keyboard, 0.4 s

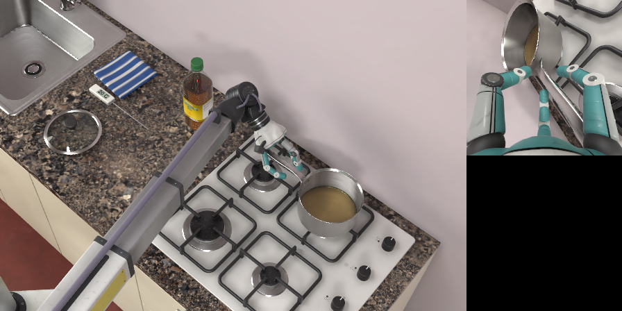R 192 1551 1078, 59 63 -51, -47 78 42, 48, tips 0 -32 146, 28 16 146, -28 16 146. Camera 1686, 1 81 58, 100 -2 0

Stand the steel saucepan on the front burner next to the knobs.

> f13
